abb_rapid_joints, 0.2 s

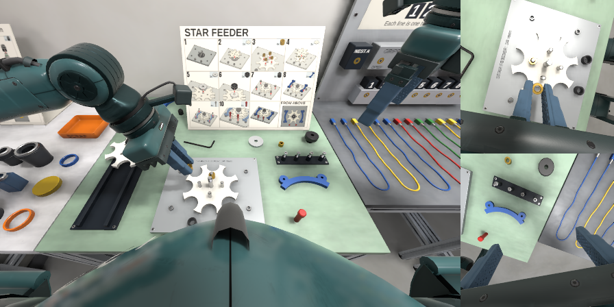R joints 107 63 -73 112 110 -115 20, 371 -284 207, 2 1 -100, 57 -82 0, 110. L joints 92 53 -79 133 103 -75 -8, 321 95 94, 2 -39 -92, -100 -4 0, 15. Torso joints 250. Base. Head 0 49. Camera 107 0 375, 66 0 -75, 0 -100 0
T_ROB_R: MoveAbsJ [106.8,62.6,-73.0,111.9,110.3,-114.9,20.2], vmax, fine, tool0;
T_ROB_R: g_MoveTo 110.0;
T_ROB_L: MoveAbsJ [92.2,53.4,-78.8,133.1,102.9,-75.5,-7.5], vmax, fine, tool0;
T_ROB_L: g_MoveTo 15.0;
Set_torso [250.1];
Set_base [0.0,0.0,0.0];
Set_head [0.0,48.7];

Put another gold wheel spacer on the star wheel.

T_ROB_L: MoveAbsJ [90.5,50.9,-79.8,134.7,100.0,-73.3,-5.6], vmax, fine, tool0;
T_ROB_L: g_MoveTo 7.8;
Set_base [-0.1,-0.2,0.0];
Set_head [-0.1,48.6];
